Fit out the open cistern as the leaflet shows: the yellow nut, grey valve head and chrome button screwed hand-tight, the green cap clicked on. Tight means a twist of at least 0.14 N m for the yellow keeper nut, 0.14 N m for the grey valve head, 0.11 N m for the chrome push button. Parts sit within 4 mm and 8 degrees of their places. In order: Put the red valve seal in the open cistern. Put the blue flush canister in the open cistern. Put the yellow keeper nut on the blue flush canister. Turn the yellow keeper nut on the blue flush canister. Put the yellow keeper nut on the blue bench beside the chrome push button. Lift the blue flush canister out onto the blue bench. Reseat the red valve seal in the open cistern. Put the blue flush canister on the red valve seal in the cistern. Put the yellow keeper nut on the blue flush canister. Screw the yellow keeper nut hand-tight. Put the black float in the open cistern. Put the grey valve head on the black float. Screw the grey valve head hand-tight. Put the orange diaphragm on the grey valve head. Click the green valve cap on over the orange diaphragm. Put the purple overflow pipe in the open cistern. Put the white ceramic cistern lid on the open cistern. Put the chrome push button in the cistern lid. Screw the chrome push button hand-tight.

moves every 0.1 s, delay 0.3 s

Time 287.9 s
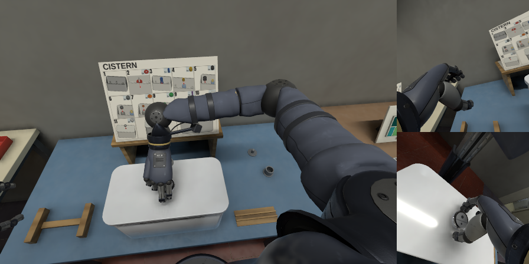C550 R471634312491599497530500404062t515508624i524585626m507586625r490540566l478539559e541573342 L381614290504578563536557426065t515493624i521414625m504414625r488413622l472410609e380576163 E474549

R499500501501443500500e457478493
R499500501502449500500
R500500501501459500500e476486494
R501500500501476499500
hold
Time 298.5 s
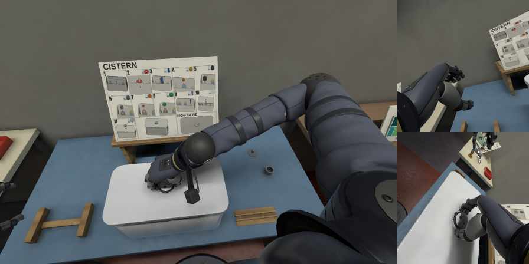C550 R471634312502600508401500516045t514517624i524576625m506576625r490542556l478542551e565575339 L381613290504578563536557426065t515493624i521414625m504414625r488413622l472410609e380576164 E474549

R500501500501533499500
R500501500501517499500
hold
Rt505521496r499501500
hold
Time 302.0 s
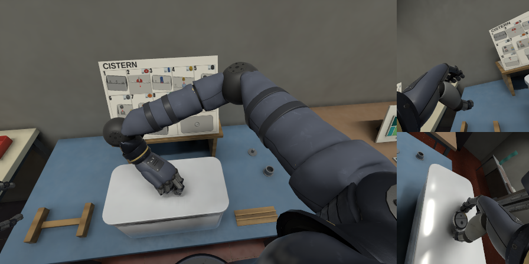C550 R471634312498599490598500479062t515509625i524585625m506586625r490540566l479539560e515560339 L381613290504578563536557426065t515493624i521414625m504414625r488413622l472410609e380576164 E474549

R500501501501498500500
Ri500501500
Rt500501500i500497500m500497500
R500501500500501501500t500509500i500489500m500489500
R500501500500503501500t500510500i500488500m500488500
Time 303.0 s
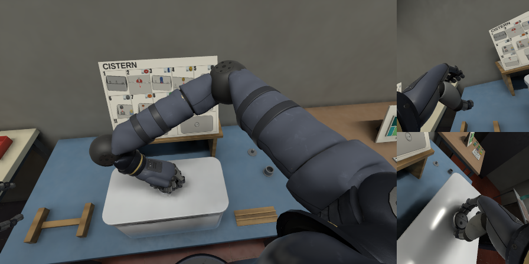C550 R471634312501600491600499508047t514514625i524576626m506576626r490540566l479539560e512559338 L381613290504578563536557426065t515493624i521414625m504414625r488413622l472410609e380576164 E474549

R501502499499543501500r500500497e521510507
R501502499500553500500t502530492i498485497m500480494r500500497l501501498
R501502499500555500500m500481494r500500497l501501498e535510509
R501501499500555501500r500500497l500501498
R500501499500556501500e548504508
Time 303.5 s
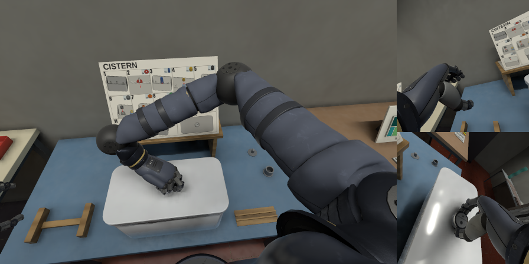C550 R471634312497600492592500462044t515517624i524576625m506577626r490540562l479539556e520562340 L381613290504578563536557426065t515493624i521414625m504414625r488413622l472410609e380576164 E474549

R500502499500556501500t503531492r500501497l500500498
R500502499500556501500e551500503
R499502500500556501500r499501498l500501498
R499502500500555501500
R499502500500550501500e540492496
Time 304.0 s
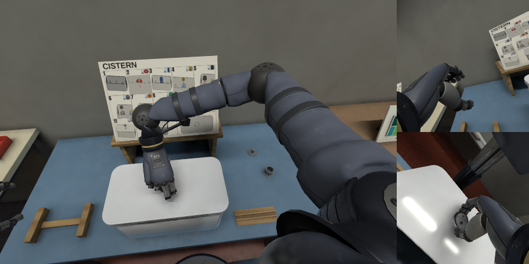C550 R471634312492600499517500401044t514517624i524575625m507576626r491541558l479541553e544564344 L381613290504578563536557426065t515493624i521414625m504414625r488413622l472410609e380576164 E474549

R499502501501544501500t504531492r500502499e526483497
R499502501501540501500e516478498
R499502501501536500500e513484499
R500502501500533500500e514505496
R500502501500532500500e518527493
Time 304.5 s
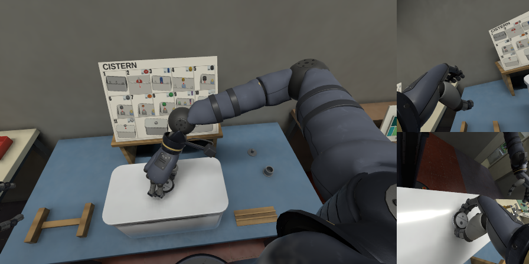C550 R471634312494600506433500426044t515517624i524575625m507576626r490542556l478542552e561558343 L381614290504578563536557426065t515493624i521414625m504414625r488413622l472410609e380576164 E474549

R500503500501535500500e518545489
R500503500501541500500e514559484
R500503502501547499500
R500502503501553499500
R499502503501554499500t508531492l500500499
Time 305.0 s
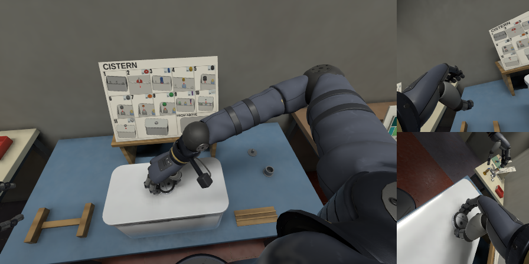C550 R471634311498600508402500478044t513516624i524574625m507576626r490543556l478542551e569573338 L381613290504578563536557426065t515493624i521414625m504414625r488413622l472410609e380576164 E474549

R500502504501550499500t513531492i497489498m498480494
R501502504501541499500t520531492e463524496
R501502501501524499500t523531492i496489498e474511499
Rt525531492i496487498m499484495
Rt525530492m500488496
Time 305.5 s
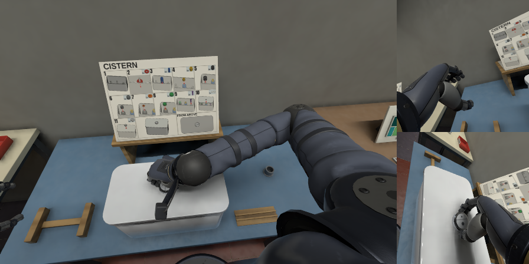C550 R470634312504600506421499561040t501518623i526573625m506574625r490543556l478542551e558591334 L381613290504578563536557426065t515493624i521414625m504414625r488413622l472410609e380576164 E474549

hold
Rt516522496i497490498m500491497
R498501496t506506500i499497500m500497499
Rt500499500i500501500m500501500
R499500496t501498500i500502500m500502500
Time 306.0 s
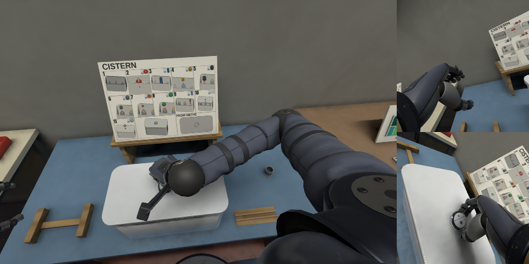C550 R471634312505600507429498570038t504519623i526574625m505571625r490543556l478542551e555592334 L381613290504578563536557426065t515493624i521414625m504414625r488413622l472410609e380576163 E474549

R500497498t502497500i500504500m500503500
R502488504498501498500t502496500i500504500m500504500
R505479515497499498500t507489501i499511501m501512500r500499502l500499501
R514481533495497498500t509492501i499508500m501511500r500498506l501498505
R524487548493496499500t508496501i499504500m501506500r500499504l501499504
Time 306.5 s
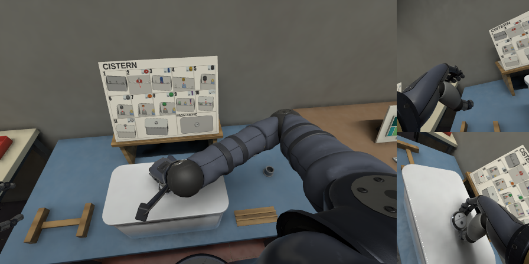C550 R471633312506600506429500571046t503516623i526578625m505575625r490543556l478542551e555591335 L381613290504578563536557426065t515493624i521414625m504414625r488413622l472410609e380576164 E474549

R532489553493495501500t505500501i499500500r500497504l501499506
R537487550496495503500r500498504e560470485
R540485545499497506500t502501500l500499504e560471478
R543483540502498509500l500500502e559471470
R546481534506498512500r500500502
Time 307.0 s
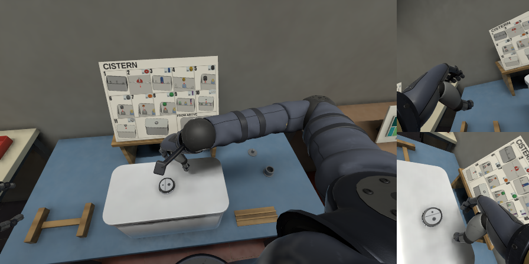C550 R482625333507600497425508566063t513508624i524586625m506585625r490540562l479539557e580576332 L381613290504578563536557426065t515493624i521414625m504414625r488413622l472410609e380576163 E474549

R546480529509499513500r500501501
R537484522510500511500r500501501
R525490516510500508500
R511496508
R502499503
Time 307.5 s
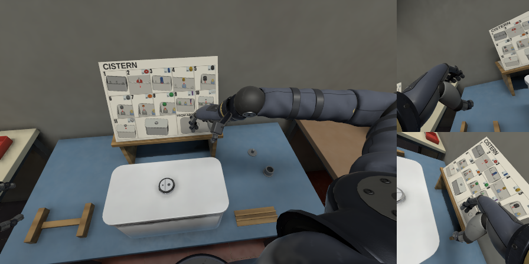C550 R504615352489599506423487563062t515509624i524586626m506585625r490540565l479539560e608562313 L381613290504578563536557426065t515493624i521414625m504414625r488413622l472410609e380576164 E474549

hold
hold
hold
hold
hold
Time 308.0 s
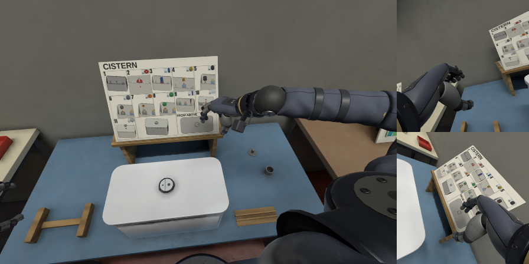C550 R509614356484598513424479561062t515509624i524586626m506585625r490540566l479539560e611560310 L381614290504578563536557426065t515493624i521414625m504414625r488413622l472410609e380576164 E474549

hold
hold
hold
hold
hold
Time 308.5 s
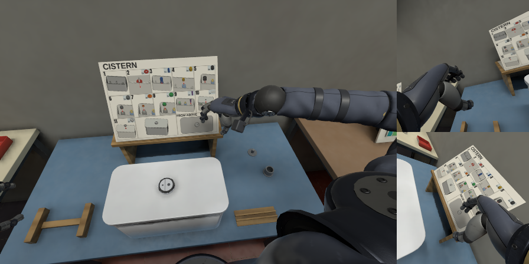C550 R509614356484598513424479561062t515509624i524586626m506585625r490540566l479539560e611560310 L381613290504578563536557426065t515493624i521414625m504414625r488413622l472410609e380576164 E474549

hold
hold
hold
hold
hold
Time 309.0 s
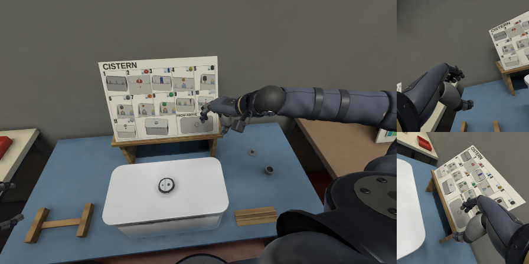C550 R509614356484598513424479561062t515509624i524586626m506585625r490540566l479539560e611560310 L381613290504578563536557426065t515493624i521414625m504414625r488413622l472410609e380576164 E474549

hold
hold
hold
hold
hold
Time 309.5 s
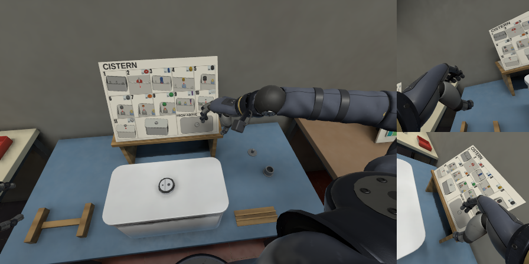C550 R509614356484598513424479561062t515509624i524586626m506585625r490540566l479539560e611560310 L381613290504578563536557426065t515493624i521414625m504414625r488413622l472410609e380576164 E474549

done
